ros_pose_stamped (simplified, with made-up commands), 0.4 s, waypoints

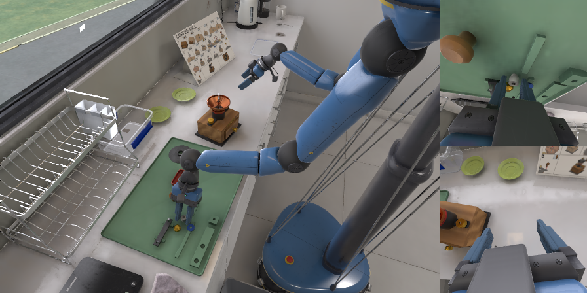R 621 -206 1002, 61 24 -75, 36 -93 0, 94. L 456 499 878, -9 44 -89, -98 -21 0, 30. Base. Camera 91 845 1737, 37 -59 -71, -84 -54 1
right_pose: {position: {x: 0.6207, y: -0.2059, z: 1.0023}, orientation: {x: -0.921, y: -0.170, z: -0.346, w: 0.064}}
right_gripper: {position: 0.0940}
left_pose: {position: {x: 0.4561, y: 0.4992, z: 0.8778}, orientation: {x: -0.758, y: 0.611, z: 0.179, w: 0.145}}
left_gripper: {position: 0.0303}
base: {forward: 0.0000, left: 0.0000, turn_left: 0.000}

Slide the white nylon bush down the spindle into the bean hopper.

right_pose: {position: {x: 0.6210, y: -0.2060, z: 1.0024}, orientation: {x: -0.921, y: -0.170, z: -0.346, w: 0.064}}
left_pose: {position: {x: 0.4559, y: 0.4988, z: 0.8800}, orientation: {x: -0.757, y: 0.611, z: 0.178, w: 0.145}}
left_gripper: {position: 0.0264}
